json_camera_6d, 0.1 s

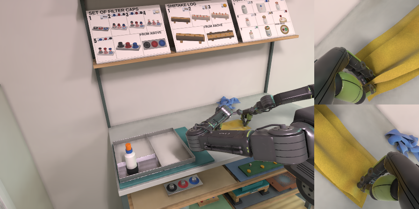R 560 127 1265, 6 89 44, -48 -36 80, 0, tips 14 46 124, 24 46 124, 6 53 126, -10 40 66, -21 39 59. L 359 167 1222, 8 89 46, 21 44 -87, 2, tips 16 -33 125, 25 -51 126, 5 -51 124, -10 -42 57, -21 -41 52. Base. Camera 699, -9 -91 -41
{"right": {"position": [0.560, 0.127, 1.265], "rotation": [-0.873, 0.263, -0.411, -0.484, -0.363, 0.796], "gripper": 0.000, "thumb": [0.014, 0.046, 0.124], "index": [0.024, 0.046, 0.124], "middle": [0.006, 0.053, 0.126], "ring": [-0.010, 0.040, 0.066], "little": [-0.021, 0.039, 0.059]}, "left": {"position": [0.359, 0.167, 1.222], "rotation": [0.974, -0.165, 0.156, 0.213, 0.435, -0.875], "gripper": 0.002, "thumb": [0.016, -0.033, 0.125], "index": [0.025, -0.051, 0.126], "middle": [0.005, -0.051, 0.124], "ring": [-0.010, -0.042, 0.057], "little": [-0.021, -0.041, 0.052]}, "base": [0.000, 0.000, 0.000]}

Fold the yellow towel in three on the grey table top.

{"right": {"position": [0.561, 0.130, 1.266], "rotation": [-0.873, 0.263, -0.411, -0.484, -0.358, 0.799], "gripper": 0.000, "thumb": [0.019, 0.078, 0.106], "index": [0.018, 0.032, 0.117], "middle": [0.005, 0.035, 0.115], "ring": [-0.010, 0.040, 0.063], "little": [-0.021, 0.039, 0.057]}, "left": {"position": [0.359, 0.169, 1.223], "rotation": [0.974, -0.165, 0.156, 0.213, 0.434, -0.875], "gripper": 0.009, "thumb": [0.015, -0.034, 0.125], "index": [0.024, -0.061, 0.126], "middle": [0.006, -0.060, 0.125], "ring": [-0.010, -0.040, 0.065], "little": [-0.021, -0.040, 0.058]}, "base": [0.000, 0.000, 0.000]}
